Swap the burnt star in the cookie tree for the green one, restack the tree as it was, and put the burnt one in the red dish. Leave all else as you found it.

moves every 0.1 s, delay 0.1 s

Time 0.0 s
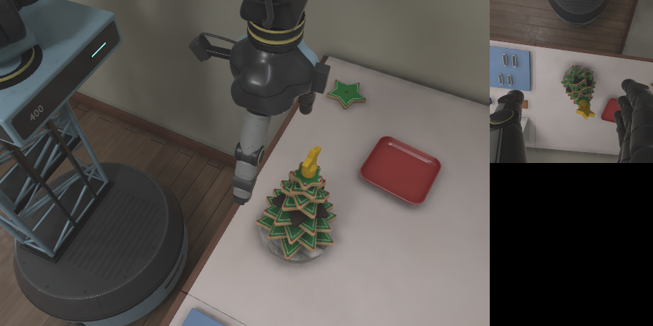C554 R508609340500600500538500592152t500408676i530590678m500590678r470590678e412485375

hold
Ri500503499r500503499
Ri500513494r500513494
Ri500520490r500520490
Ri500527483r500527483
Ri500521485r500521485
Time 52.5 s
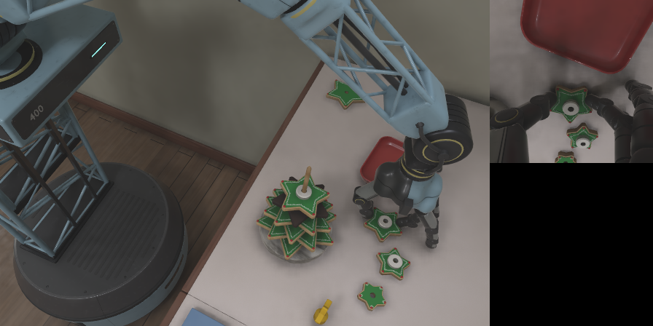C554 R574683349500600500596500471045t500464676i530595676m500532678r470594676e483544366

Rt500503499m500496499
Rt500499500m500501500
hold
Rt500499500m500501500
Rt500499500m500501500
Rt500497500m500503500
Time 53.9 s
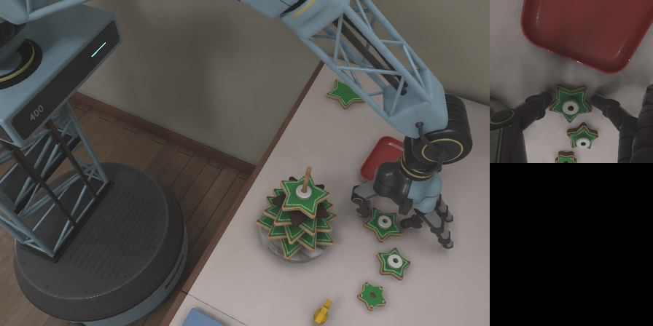C554 R574683349500600500596500471062t500457676i530620661m500543678r470622659e483544366

hold
R500498500m500500501
R500495500
R500492500m500498500
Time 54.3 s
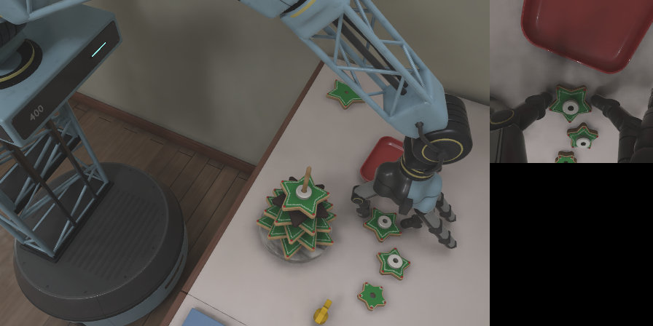C554 R574682349500600500596500471063t500457676i530624658m500543678r470624657e483544366

R500490499
R500486499
R500480500m500499500
R500472500
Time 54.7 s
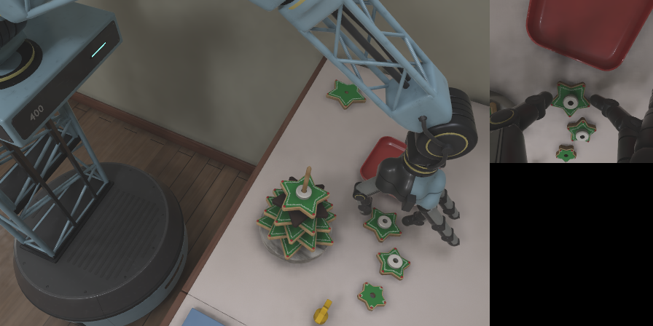C554 R574678348500600500596500471061t500457676i530624657m500542678r470624658e481542367

R500466500
R499459500
R499453500t500499500m500501500
R499449500
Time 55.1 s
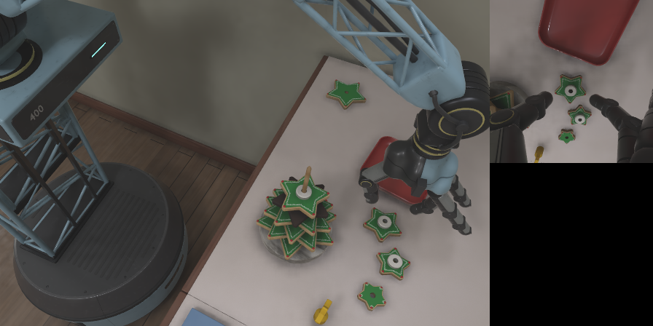C554 R574664348500600500596500471061t500457676i530624657m500541678r470624658e477534368

R497448500
R493448499t500499500
R488449498t500498500m500502500
R480453496
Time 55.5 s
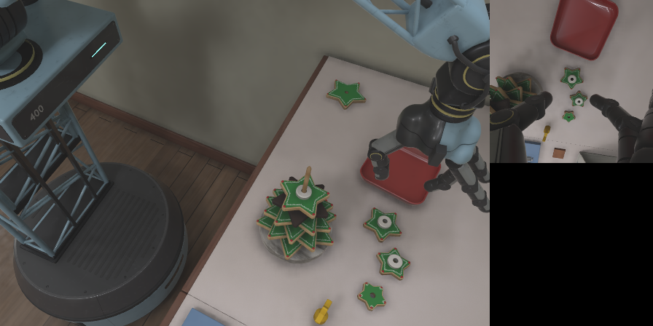C554 R572643348500600500596500471062t500456676i530624657m500542678r470624658e470524370

R471459495
R460468493
R454478492t500498500m500501500
R450489491
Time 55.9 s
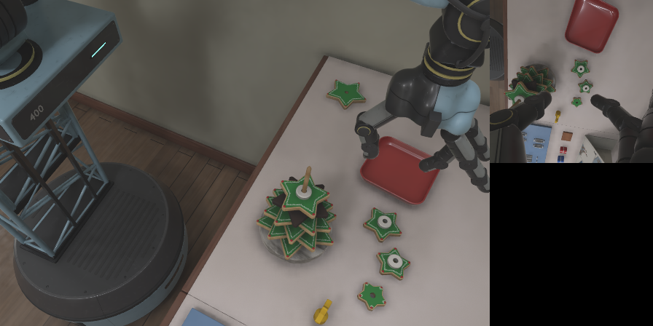C554 R560625346500600500596499471065t500455676i530624657m500543678r470624658e457510372

R448496491m500502500
R447499490t500498500e464477499
R450502491
R458515492m500502500
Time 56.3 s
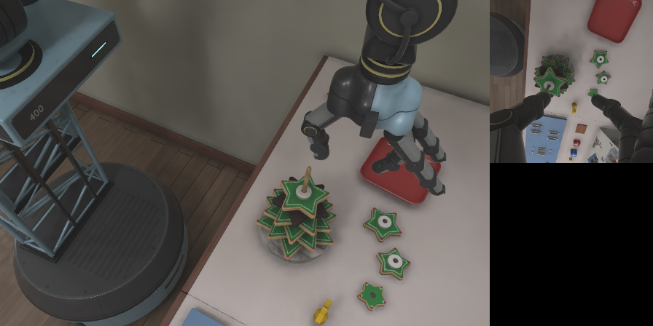C554 R539622342500600500596499471068t500453676i530624657m500545678r470624658e441499372

R469529495
R483536497m500501500
R494536498
R500531500
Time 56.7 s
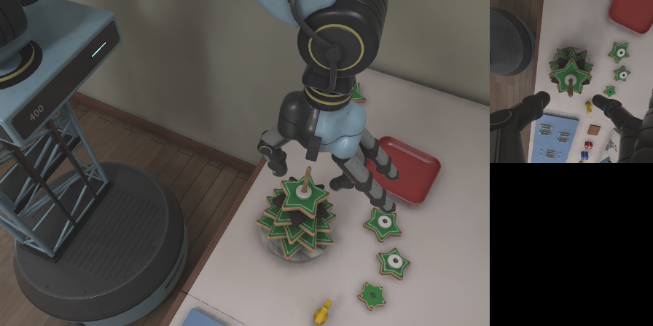C554 R525632340500600500596500471070t500452676i530624657m500546678r470624658e436496371

R500525501
R500516501
R499510500
hold
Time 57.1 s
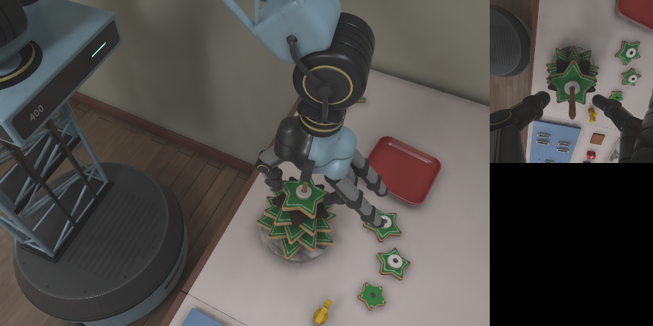C554 R525643340499600500596501471070t500452676i530624657m500546678r470624658e441500368

R500501500
hold
R500500500
Rm500499500
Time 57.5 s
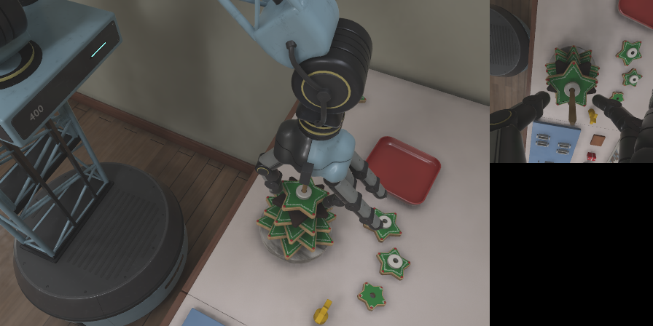C554 R525644340500600500596500471070t500452676i530624657m500546678r470624658e442500368

R500502500
R500504500t500501500m500498500
R500507500t500503500i500499501m500496499
R500509500t500501500i500500499m500499500
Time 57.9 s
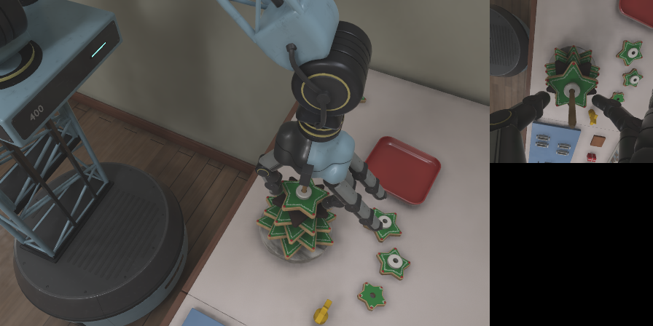C554 R525646340500600500596500471069t500453676i530624657m500545678r470624658e442501368

R501508500t500502500i500499500m500497500
R501506500t500501500i500501499m500500501
hold
Rm500501500
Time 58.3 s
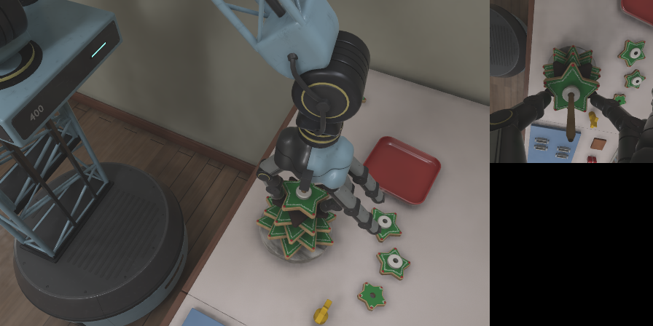C554 R525649340500600500596500471065t500454676i530624657m500543678r470624658e444502367

Rt500502500m500498499
R500500500t500505500m500494499
Rt500508500m500491500
Rt500510500m500495500
Rt500505500m500496500
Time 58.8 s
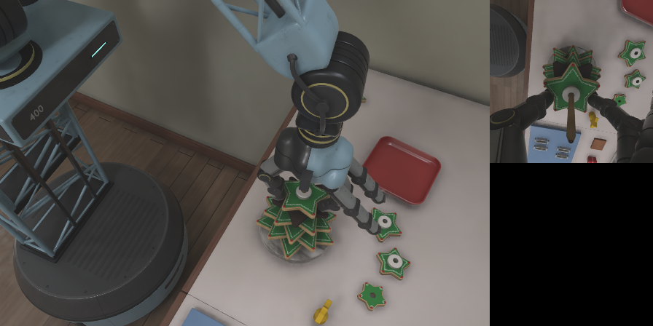C554 R525649340500600500596500471055t500459676i530625657m500537678r470624658e444502367

Rt500501500i500499501m500495499
Rt500504499i500494505m500489498r500497502
Rt500508498i500493506m500483496r500493506
Rt500509498i500492506r500491507
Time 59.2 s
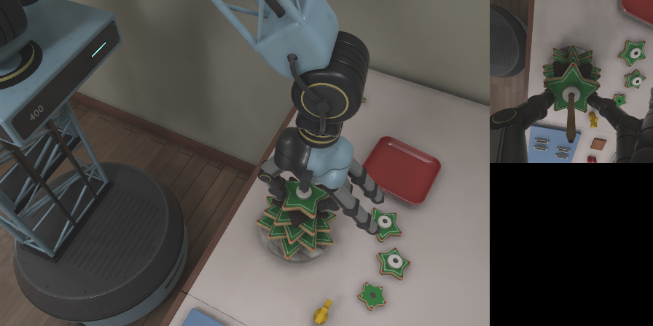C554 R525649340500600500596500471053t500460676i530622660m500536678r470620661e444502367

Rt500511498i500492506m500484497r500493505
Ri500492506r500495504
Ri500492505r500498501
Ri500492505m500484496
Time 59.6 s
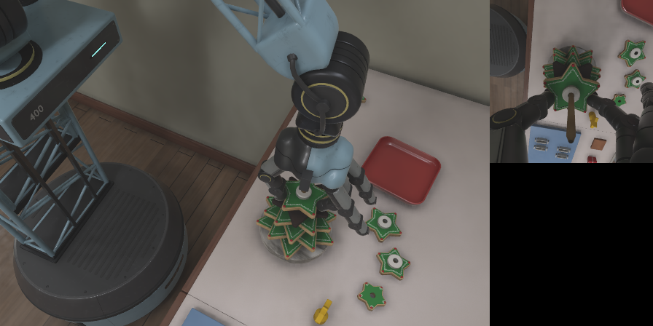C554 R525649340500600500596500471052t500461676i530612667m500536678r470609670e444502367

Ri500492505r500499500
R500496500i500492505r500495503
R500493500i500492505r500493504
R500489500
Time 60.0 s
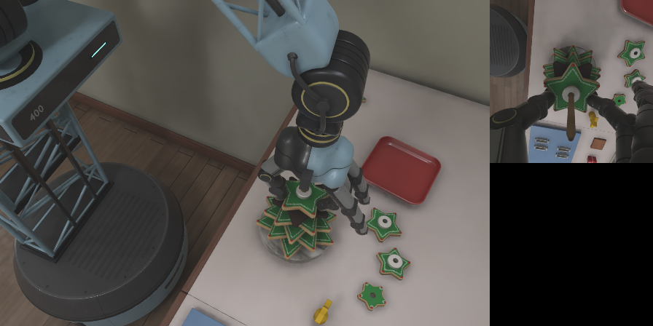C554 R525648340500600500596500471051t500461676i530602673m500536678r470605671e444502367

R500487500
R500485500i500499500r500497501
R500485501
R500485500i500499500r500497501
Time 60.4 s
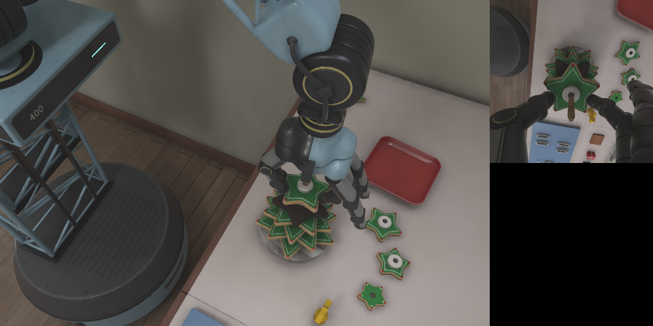C554 R525642340500600500596500471051t500461676i530598675m500536678r470600674e441500368

R500486500i500498501r500496502
R500486500
R500486500
R500485500
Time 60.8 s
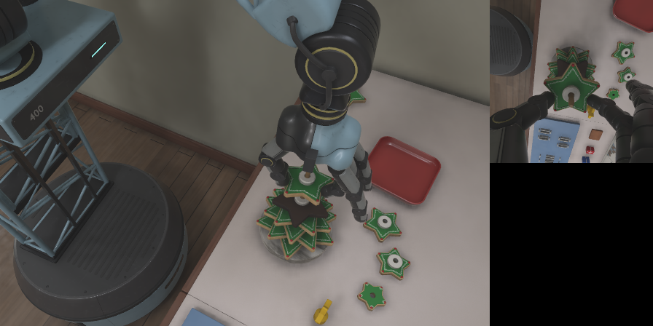C554 R526636340500600500596500471051t500461676i530596676m500536678r470596676e439498370

R500486500
R500486500
R500486500
R500485500
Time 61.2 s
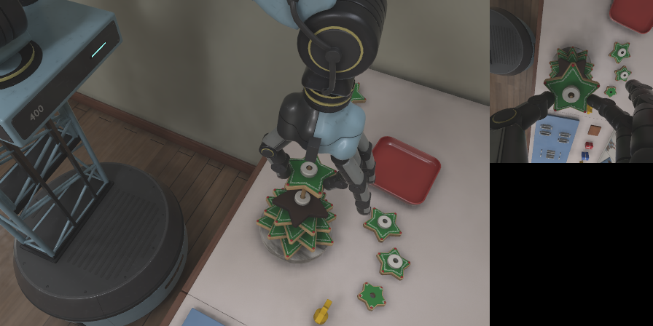C554 R526630340500600500596500471051t500461676i530596676m500536678r470595676e436496371

R500485500
R500486500
R500487502
R504489510500499500500
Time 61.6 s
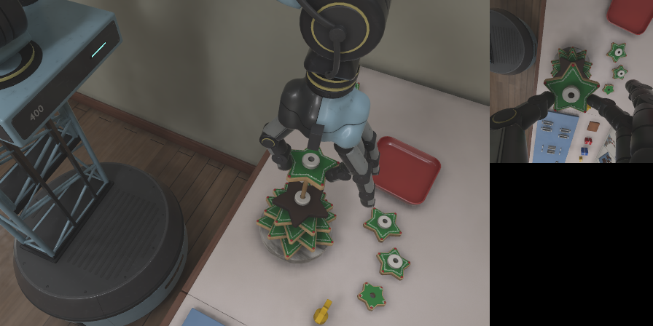C554 R525624340500600500596500471051t500461676i530596676m500536678r470595676e433494373

R508492519500498500500
R512496528500494500500
R514499533500489500500
R516500537500485500500
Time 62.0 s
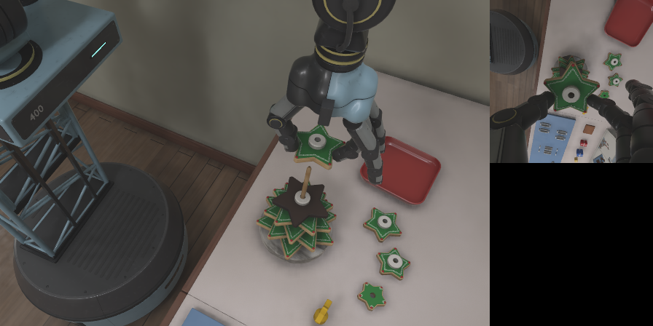C554 R529621349500600500597500477051t500461676i530596676m500536678r470595676e433493376

R517500539500482500500
R516501538500481500500
R515502536500481500500
R514506533500481500500
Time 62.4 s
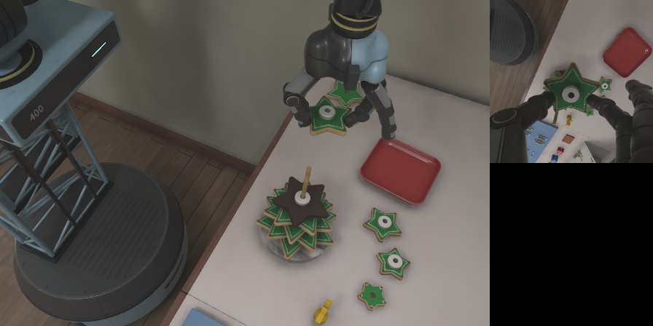C554 R536622365500600499600500502051t500461676i530596676m500536678r470595676e437494379

R513510531501482500500
R512515529501482500500
R510518526500481499500
R508525522500481499500
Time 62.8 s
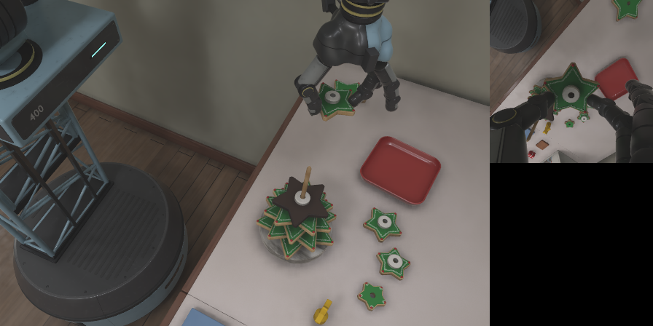C554 R541627378500600500596501530051t500461676i530596676m500536678r470595676e442497380

R507530518500481500500
R506535513501481500500
R504538510501481500500e519517488
R501542505500483500500e520519487
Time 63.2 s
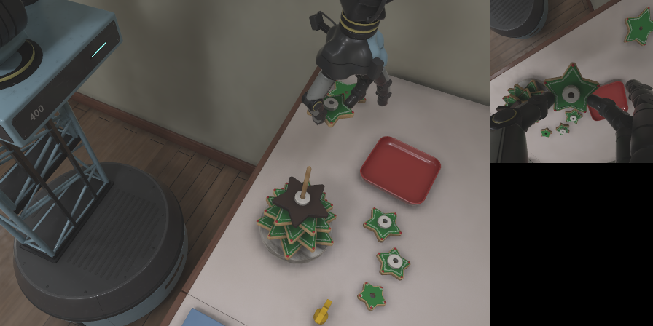C554 R544640385499600500583500555051t500461676i530596676m500536678r470595676e450502379

R501545502500484499500
R500547500500489499500
R499546499500494499500
R500542499
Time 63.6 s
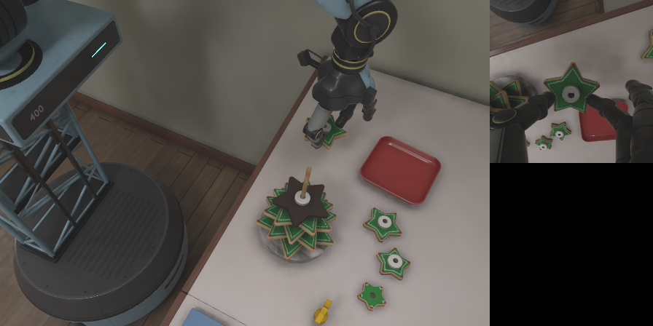C554 R544659386500600500571500571051t500461676i530596676m500536678r470595676e459511374

R500537500
R499530500
R499524500500500500500
R500517500
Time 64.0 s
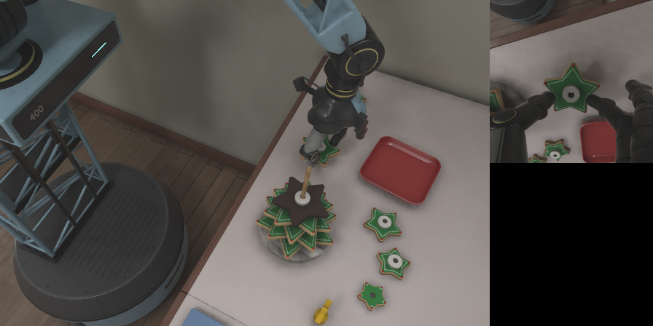C554 R544674385500600500570500571051t500461676i530596676m500536678r470595676e467519373

R500513500
R500510500
R500510500
R500508500
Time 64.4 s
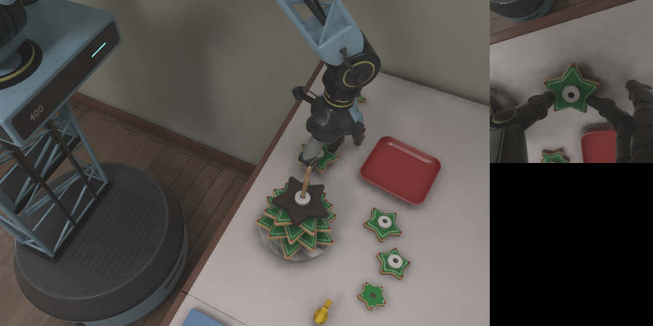C554 R544680386500600500570500571051t500461676i530596676m500536678r470595676e470523373

R499506500
R500503500
R500503500
hold
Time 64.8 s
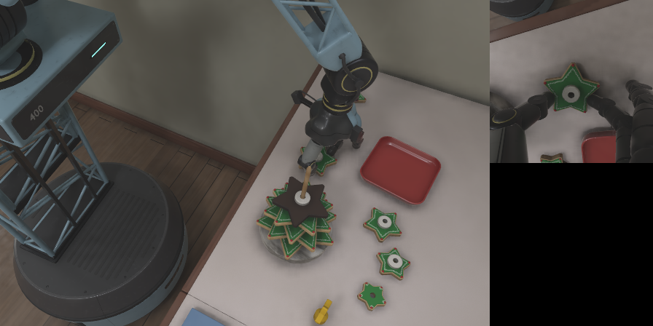C554 R544682386500600500570500571051t500461676i530596676m500536678r470595676e471524373

hold
Rt500508499i500499500m500488498r500499500
Rt500503499m500496499r500499500
Rt500499500i500501500m500501500r500501500
Ri500501500r500501500
R500501500t500499500m500501500
Rm500501500
Rt500497500m500503500
Rt500494500i500509495m500508500r500509495
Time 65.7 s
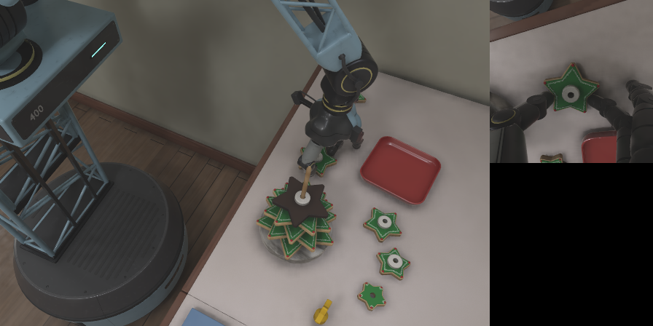C554 R544683386500600500570500571055t500459676i530596676m500537678r470596676e472525373

Rt500493500i500516491m500509501r500517490
Rt500494500i500520487m500508501r500518489
Rt500498500i500516489m500506501r500516489
Rt500501500i500513490r500513490
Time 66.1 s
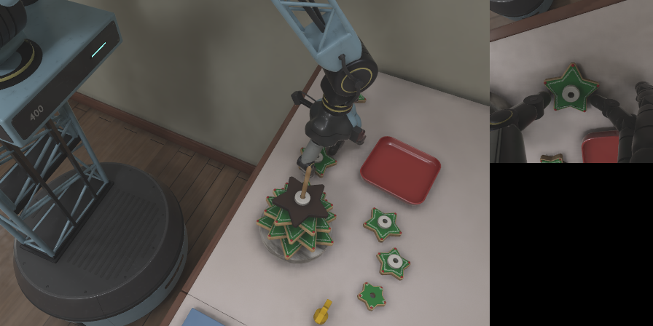C554 R544683385500600500570500571066t500453676i530610668m500543678r470610668e472524373

Rt500502500i500508493m500505500r500509493
Ri500505496r500506495
hold
R500500500i500501499m500502501
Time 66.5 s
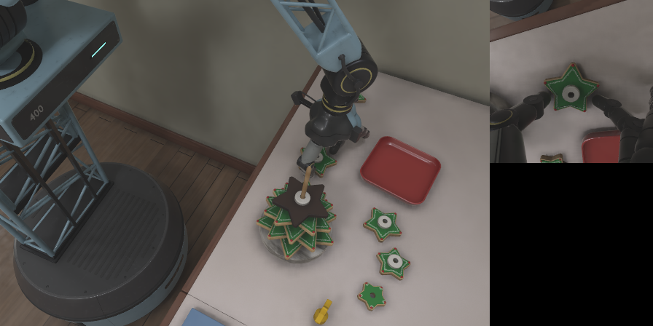C554 R544683385500600500570500571069t500453676i530623658m500546678r470623658e471524373

R500498500t500503499m500497500
R500496500t500507499i500497503m500490499r500495504
R500493500t500510499i500495504m500484498r500493506
R500491500t500498500i500504496m500501500r500501499
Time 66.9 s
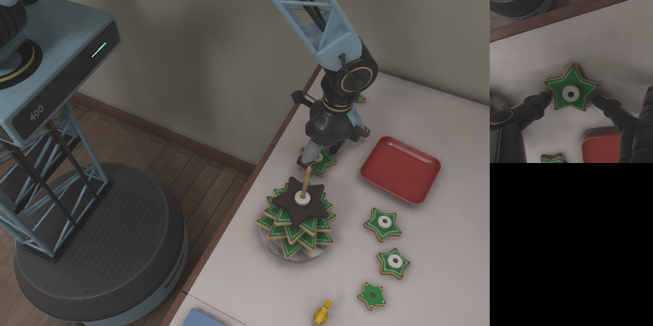C554 R544682386500600500570500571063t500456675i530621661m500543678r470623658e471524373

R500487500m500506501
R500483500t500498501m500504501r500505496
R499476500500505500500t500497501m500503501
R499471499500510500500m500502500
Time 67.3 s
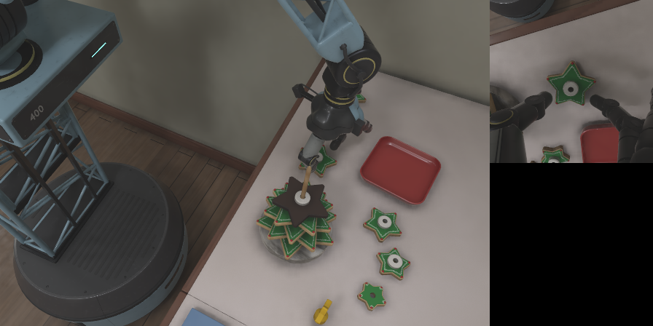C554 R544677386500600500570500571062t500456675i530624657m500542678r470624657e469521373

R499470500500514500500t500497500m500503500
R500472500500517500500t500499500m500501500
R500475499500518501500t500497500m500502500
R499476498500518501500t500498500
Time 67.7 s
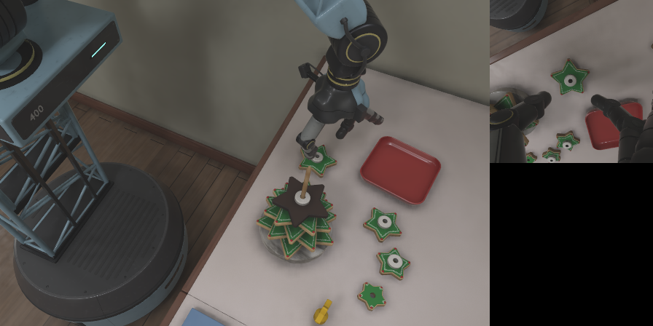C554 R544665385501600500582500557066t500454676i530625657m500544678r470625657e462514376

R499478496500518500500t500497500m500502500
R498480495500518500500t500499500
R498481495500517500500t500498500m500502500
R497481494500517500500
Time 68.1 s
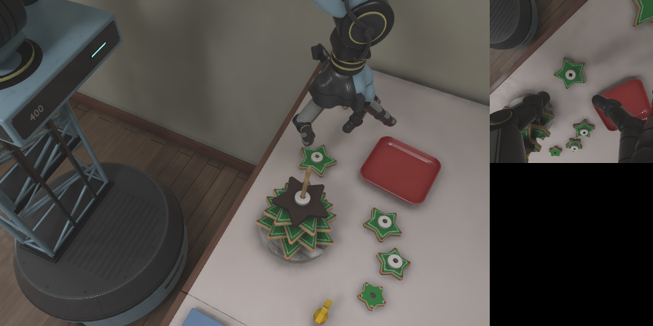C554 R544655384500600500594500533070t500452676i530625657m500545678r470625657e458508380

R495482491500518500500t500498500m500502500
R494483488500518500500
R493486484500518501500t500498500m500502500
R491489482500518501500
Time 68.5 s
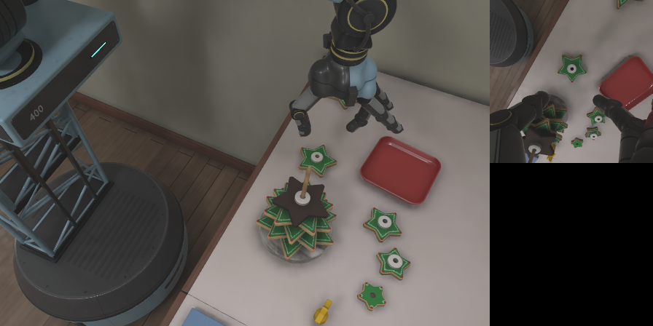C554 R542648380501600500600500507073t500451676i530625657m500547678r470625657e453504382

R489493479500517500500t500498500m500502500
R488495476500517500500
R486497471500515500500
R484500467500512500500
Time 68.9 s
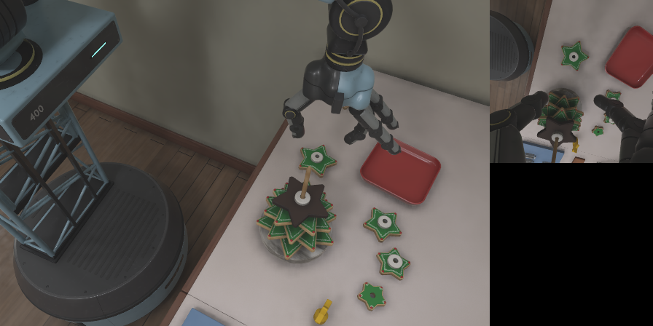C554 R538644372500600500598500481076t500449676i530625657m500549678r470625657e449501382

R482501463
R483501462500502500500
R486502464
R489505469
